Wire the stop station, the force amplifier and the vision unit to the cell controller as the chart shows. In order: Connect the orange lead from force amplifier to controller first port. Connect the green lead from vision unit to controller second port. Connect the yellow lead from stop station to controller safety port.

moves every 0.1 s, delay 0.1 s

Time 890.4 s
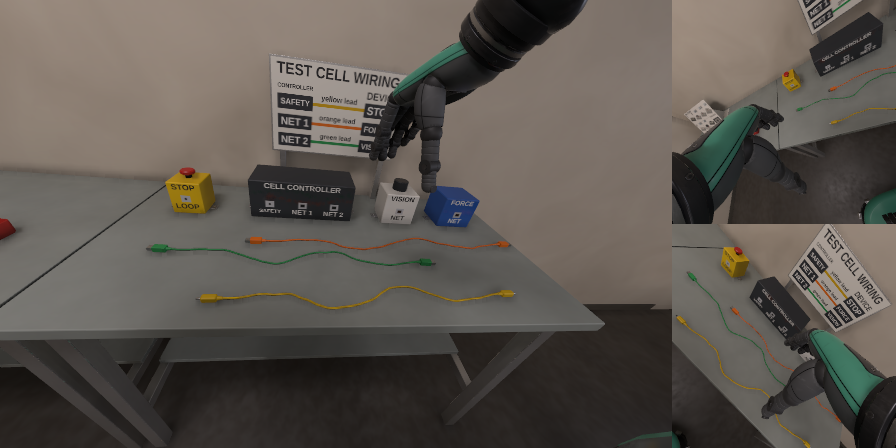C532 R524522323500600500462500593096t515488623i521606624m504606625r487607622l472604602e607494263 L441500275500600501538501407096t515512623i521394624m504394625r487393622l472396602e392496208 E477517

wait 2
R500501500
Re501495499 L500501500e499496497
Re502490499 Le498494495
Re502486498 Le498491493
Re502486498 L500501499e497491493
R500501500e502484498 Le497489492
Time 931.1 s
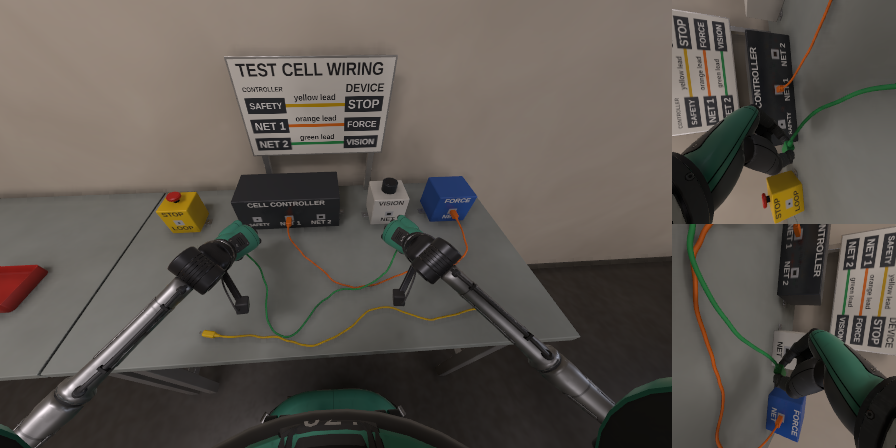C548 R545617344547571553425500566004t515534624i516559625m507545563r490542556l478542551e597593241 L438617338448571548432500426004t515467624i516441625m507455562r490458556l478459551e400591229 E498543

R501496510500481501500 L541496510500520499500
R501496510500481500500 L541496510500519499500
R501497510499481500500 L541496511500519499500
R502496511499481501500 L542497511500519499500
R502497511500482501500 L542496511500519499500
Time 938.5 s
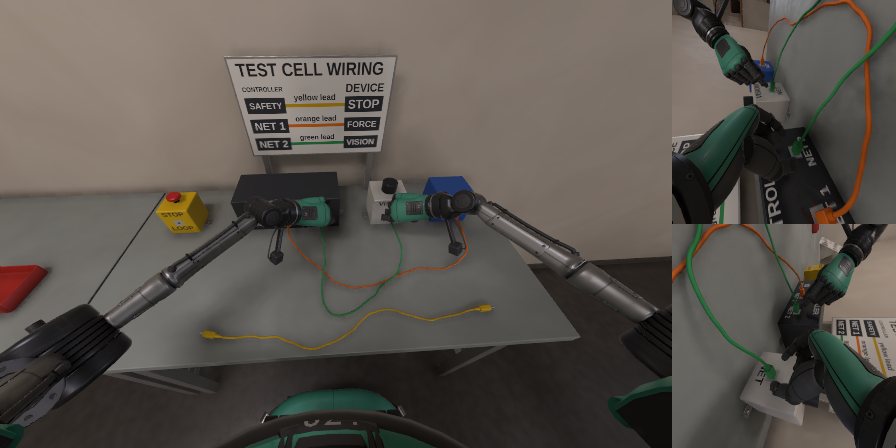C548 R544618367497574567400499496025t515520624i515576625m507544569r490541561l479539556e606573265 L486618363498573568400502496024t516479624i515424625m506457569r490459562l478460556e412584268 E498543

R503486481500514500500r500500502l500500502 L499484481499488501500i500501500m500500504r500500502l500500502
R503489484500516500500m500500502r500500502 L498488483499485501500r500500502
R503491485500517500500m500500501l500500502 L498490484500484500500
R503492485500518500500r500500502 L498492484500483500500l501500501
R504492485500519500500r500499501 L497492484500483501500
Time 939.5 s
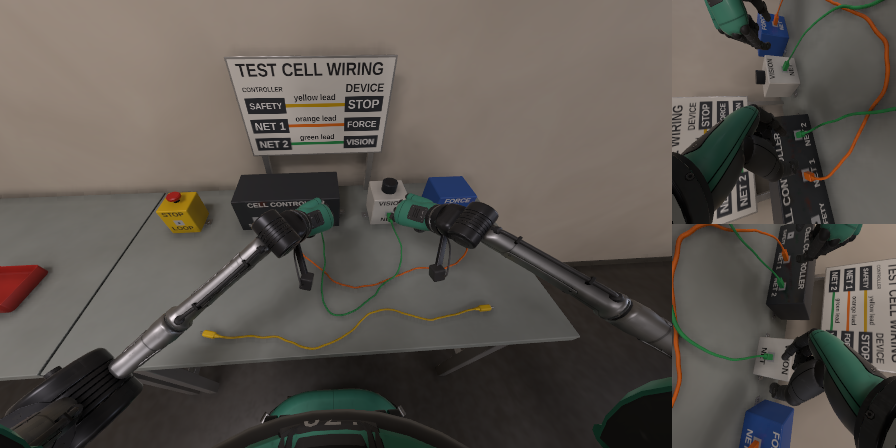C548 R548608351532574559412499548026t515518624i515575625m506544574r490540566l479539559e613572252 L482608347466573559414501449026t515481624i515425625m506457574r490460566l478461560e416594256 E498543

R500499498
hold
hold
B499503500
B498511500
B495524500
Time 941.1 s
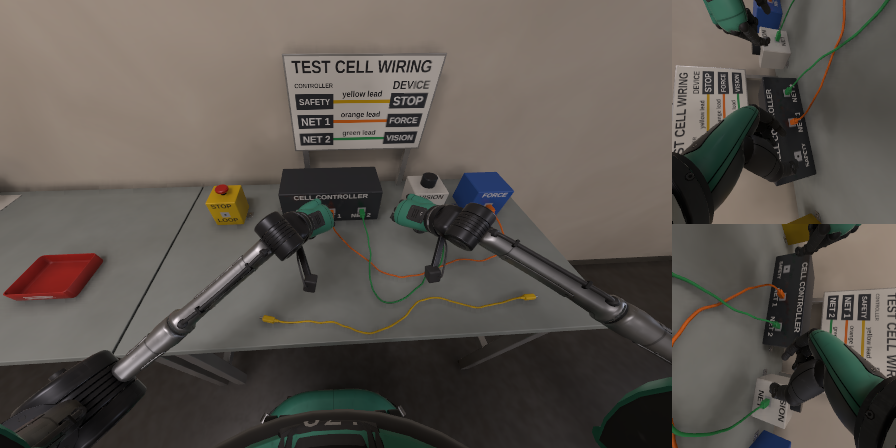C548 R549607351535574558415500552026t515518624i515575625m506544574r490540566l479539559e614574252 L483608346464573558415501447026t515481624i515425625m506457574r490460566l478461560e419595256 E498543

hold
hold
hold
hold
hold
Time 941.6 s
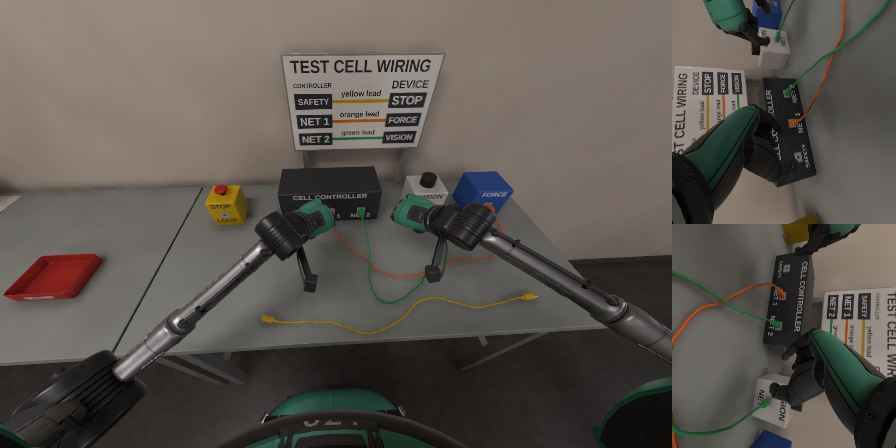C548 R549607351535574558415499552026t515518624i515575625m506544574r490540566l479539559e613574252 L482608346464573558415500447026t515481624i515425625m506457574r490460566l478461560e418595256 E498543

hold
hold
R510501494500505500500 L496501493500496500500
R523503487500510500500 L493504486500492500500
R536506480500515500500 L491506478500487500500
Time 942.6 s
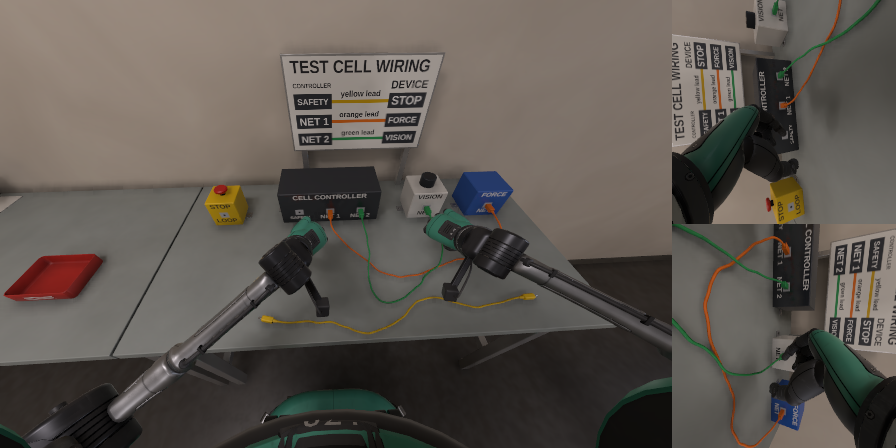C548 R571611339551574544435499576026t515518624i515575625m506544574r490540566l479539559e621564238 L476611333450573546433501426026t515481624i515425625m506457574r490460566l478461560e419600245 E498543

R550507475500521499500 L487508470500482501500
R549507476500520499500e512458495 L486508471499483501500
R543507479500518499500e506477490 L488507474499484500500
R538507480500517499500e499504478 L489507476500485500500
R539506480500517499500 L489508476500486501500
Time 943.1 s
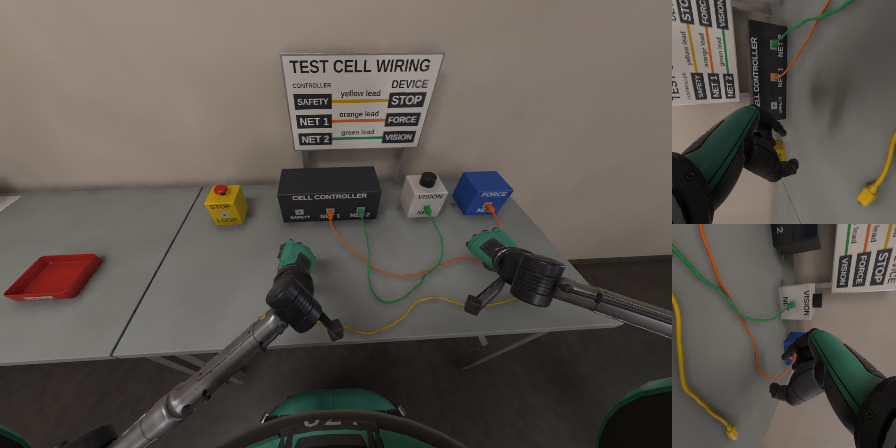C548 R595615326562574525464499593026t515518624i515575625m506544574r490540566l479539559e627547233 L468615318438573529457500409026t515481624i515425625m506457574r490460566l478461560e422603235 E498543

R543508478499517499500 L487511473499486501500
R544512478499515499500 L485514470499487501500
R539517479500511499500e492511472 L485518471500491501500
R532520483500506499500e494506478 L487520475500495501500
R524519487e495503484 L490518480
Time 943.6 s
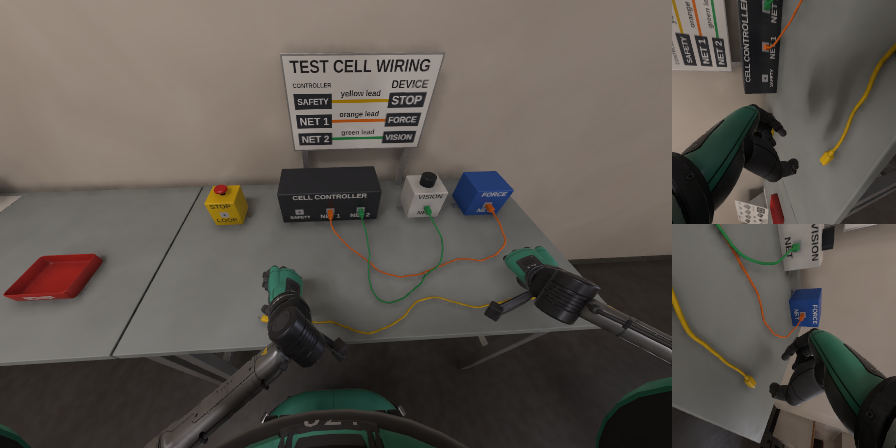C548 R614620316567574508487500599026t515518624i515575625m506544574r490540566l479539559e623555216 L462620305434573516477500403026t515481624i515425625m506457574r490460566l478461560e421603224 E498543

R517516491e496503489 L493514486
R509509495e498501494 L496507492
hold
L500500500
hold
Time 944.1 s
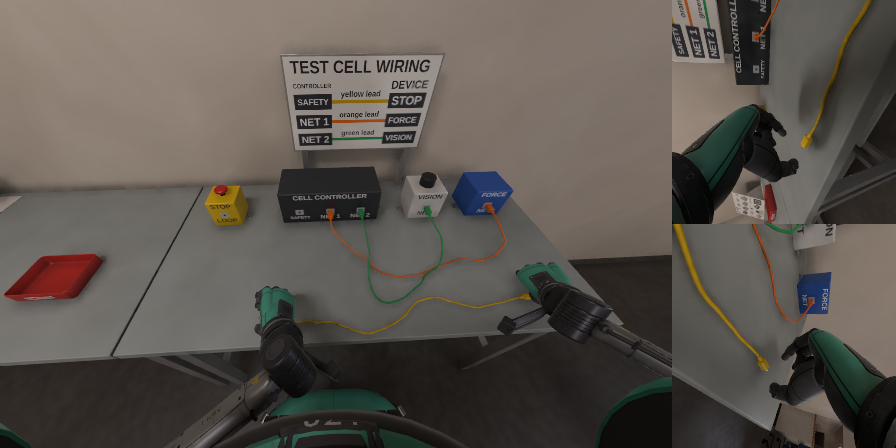C548 R623628311567574506491500600026t515518624i515575625m506544574r490540566l479539559e622557211 L458627297433573514480500402026t515481624i515425625m506457574r490460566l478461560e417601219 E498543

hold
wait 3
R499499500
hold
hold
R500500500
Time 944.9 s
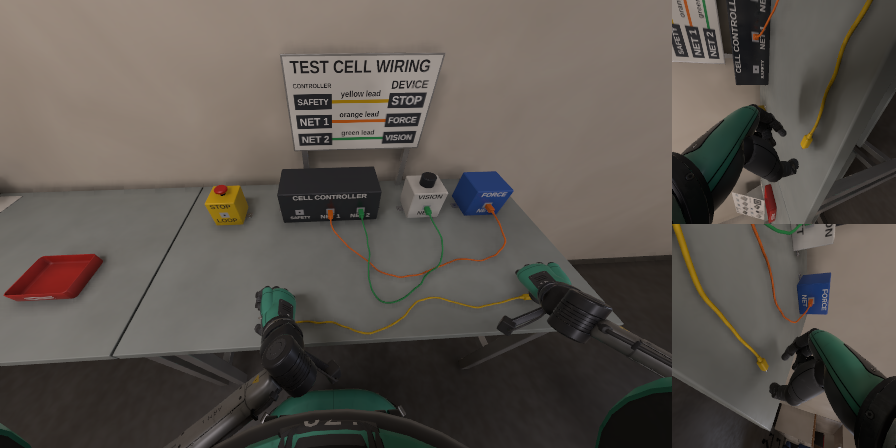C548 R623627311568574506491500600026t515518624i515575625m506544574r490540566l479539559e622557211 L459628298433573514480500402026t515481624i515425625m506457574r490460566l478461560e417601219 E498543

hold
Re494511494
Re486524486
Re478534481
R499500500e474536481
Re470537483
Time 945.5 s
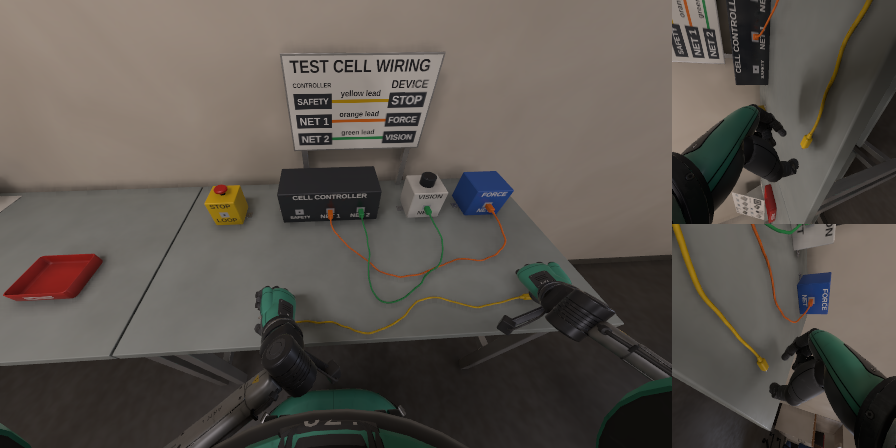C548 R623627311567574506491500600026t515518624i515575625m506544574r490540566l479539559e617564207 L459627297433573514480500402026t515481624i515425625m506457574r490460566l478461560e417601219 E498543

Re468536486
Re465535489
R499500500e463534492
Re461533495
R499500500e460531498
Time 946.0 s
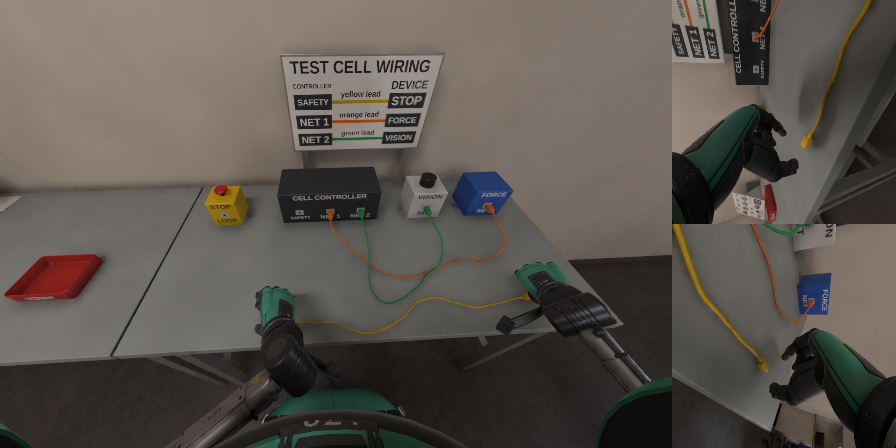C548 R623628311568573506491500600026t515518624i515575625m506544574r490540566l479539559e601582201 L459628298433573514480500402026t515481624i515425625m506457574r490460566l478461560e417601219 E498543

Re463526501
hold
R500500500500500500500e490506501
hold
hold
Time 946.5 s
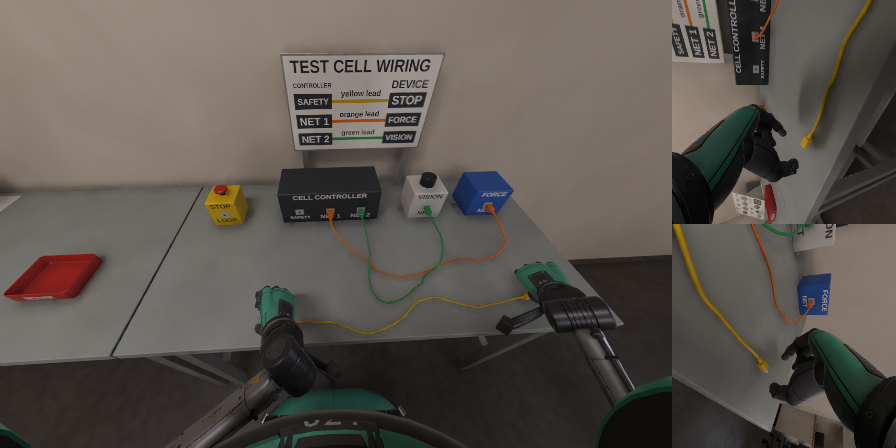C548 R623627311568573506491500600026t515518624i515575625m506544574r490540566l479539559e587592200 L459627297433573514480500402026t515481624i515425625m506457574r490460566l478461560e417601219 E498543

hold
R499506503500501498500t500502500i500499500 L500506500500499500500t500499500i500501500
R499513505500501497500t500505500i500496500 L501512501500499501500t500495500i500505500
R499518505501501497500 L502517501500498502500
R499518504501501497500t500505500i500496500 L502517502501498502500i500505500
R499517502t500504500i500496500 L502516501t499496500i499505500e503501504
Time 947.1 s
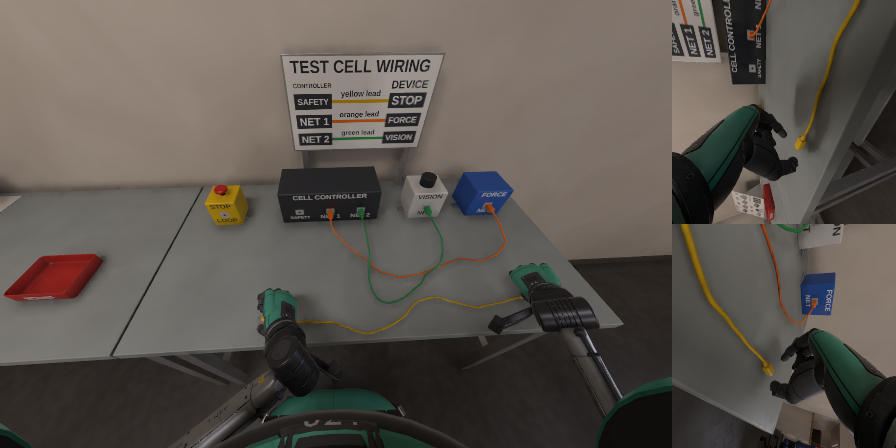C548 R623631313570571505492500600021t515522624i515573625m506544574r490540566l479539559e584594202 L459631298431572513481500402020t516478624i515428625m506457574r490460566l478461560e418602219 E498543

R499513501t499504500i499496500 L501513501500499501500
R500508500t499504500i499496500 L500508501t500496500i500505500
Rt500504500i500496500 Lt500496500i500505500
Rt501505500i501495500 L500501499500500500500t500496500i500505500
Rt501505500i501495500 L500501499t500496500i501506500
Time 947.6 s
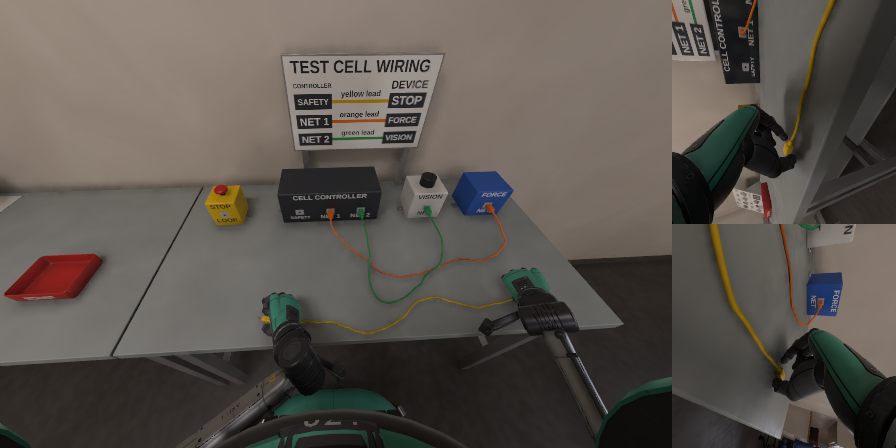C548 R623637314571570506493499600013t514528625i515568625m506544574r490540566l479539559e582596203 L459637299430570512483500401013t515473624i515434626m506457574r490460566l478461560e420602220 E498543

Rt501505500i501494500 Lt500496500i501507500
Rt501505500i501493500 Lt500496500i501508499
Rt501505500i501493500 L500501499t500496500i501509499
R500501498t500505500i501491499 L500500499t500496500i501509499
R499491499t500505500i501491499 L499493500t500499500i501504499
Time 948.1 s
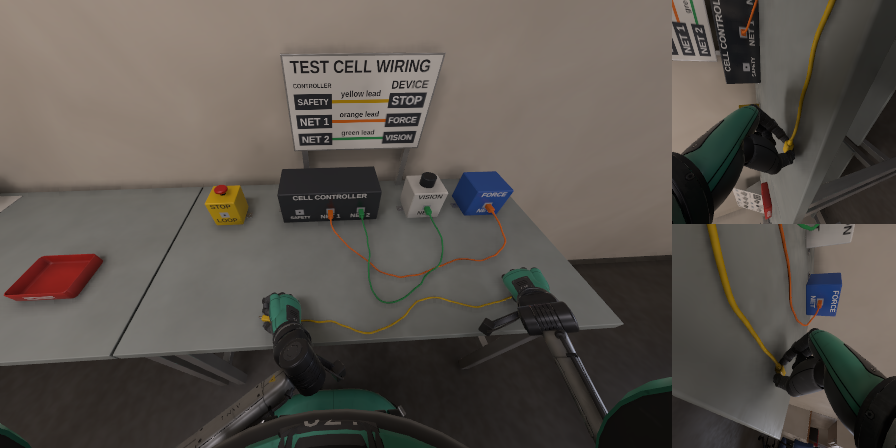C548 R623636314571570506493499600004t515535625i515564627m506544574r490540566l479539559e582596203 L459637299430570513483501401004t515467624i515440626m506457574r490460566l478461560e420602220 E498543

R496479500t500503499i501493498 L498484502t501494498i502508497m500500499r500500499l501500499
R491467503500499500500t501510496i502490496m500500498r500500498l500500499 L496475504t501487495i502512495m500500497r500500497l501500497
R483466505500497500500m500500497r500500497l500500497 L495472506500501500500t501490497i501508497
R470472509500493500500t501509497i501493498m500500497r500500497 L491474510500505500500t501493498i501506498m500500497r500500497l501500497
R458482512499488500500m500500497r500500497l501500497 L487477514500509500500m500500497r500500497
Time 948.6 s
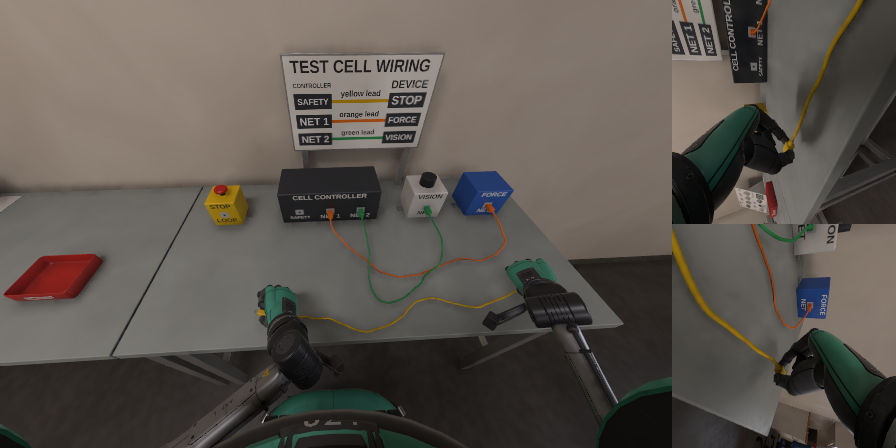C548 R619626314571570507491500600001t515536625i516560626m506544572r490540564l479539558e584595203 L458628300430570512483500402002t515466624i516442626m506457572r490460564l479461557e419602221 E498543

R450490514499485500500i501492498m500500497r500500497 L483483518500512500500i501507498m500500497l500500498
R447494514500484501500t501509497i501491497m500500497r500500497l500500498 L482490519500513500500t501493498i501508498m500500497r500500497l500499498
R446496514500484501500t501508498i501492498m500500497r500500497l500500498 L481494520500514500500t501491498i501509497m500500497l500499498
R446497514500484501500t501510497i501490497m500500497r500501498l500501498 L480496520500515500500t501489497i501511496m500500497r500499497l500499498
R446497514500484500500t501509497i501491497m500500497 L480497520500515499500t502488496i502512495m500500497l500499498
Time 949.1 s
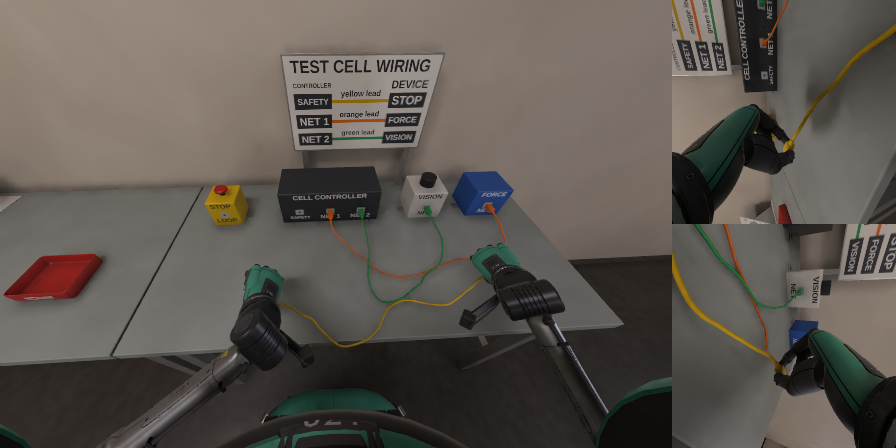C548 R598620321568570521470500595002t515536624i515560626m506544568r490540560l479540555e585595206 L452621307433570524466500406002t515466624i516442626m506456568r490460560l479461554e407596223 E498543

R446496515500484501500t502510497i502490497m500500497r499501499l500501499 L480497519500515499500t502486495i502513495r500499498
R446496515500483501500t502512496i502488496r499501498l500501498 L480496520500515499500t502485495i502514495m500499498l500499499
R447497515500483501500t502514496i502487496m500501498 L480496520500515500500r500499499l500499499e466466506
R447497514500484500500t502515495i502486495r500501499 L480497520501515499500
R447496515500484500500t502516494i503484494r500501499 L480497520501515499500m500500499r500499499
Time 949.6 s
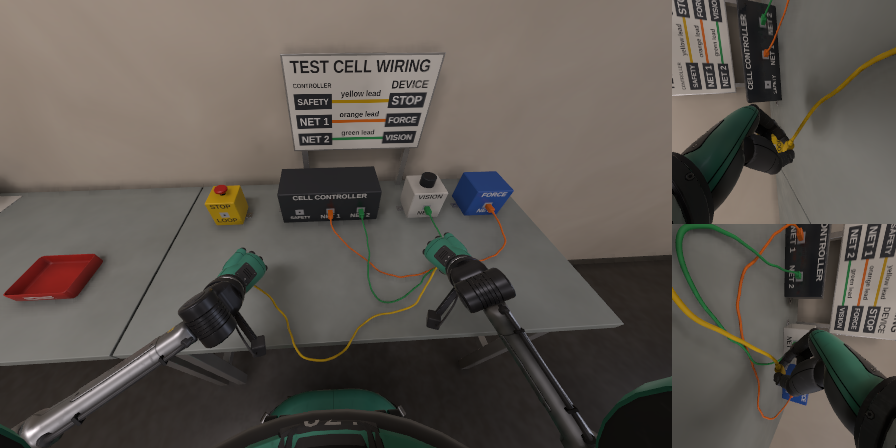C548 R570619329559570539445500583001t515536624i516560626m506545564r490541557l479541552e585598214 L442619318442570540443499418002t515466624i516442626m506455564r490459557l478459552e390583225 E498543

R447497515500484501500 L479497520500515499500
R447497515500483501500t502515495r500501499 L479496521500515500500
R447497515500483501500 L479496521500515500500
R447496515500483501500 L480497521500515499500
R447496515499484501500 L480496520500515499500
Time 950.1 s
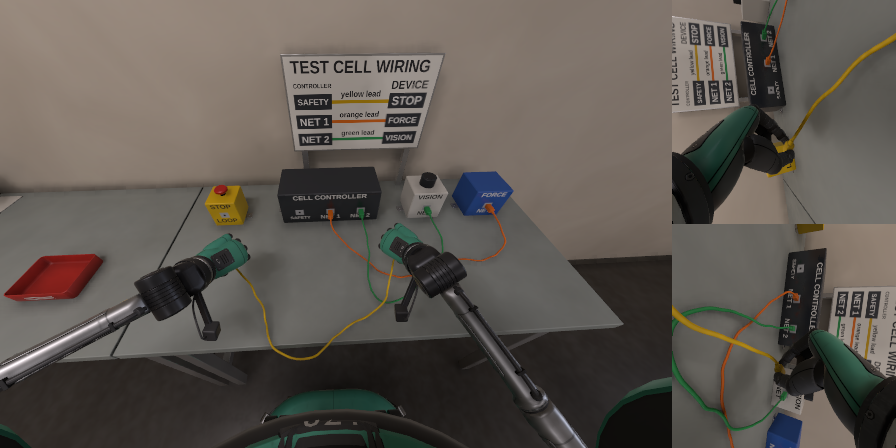C548 R540617338545570555422501563001t515536624i517560626m506545563r490542556l478541551e582601228 L432617330455570555421499438002t515466624i516442626m506455563r490458556l478458551e378565229 E498543

R447496515499484501500 L481496520500515499500
R447496516500483501500 L481496521500516500500
R448497516500483501500 L481496521500515500500
R454497514500485501500 L482496519500513499500
R460497512500488501500 L484497516500511499500
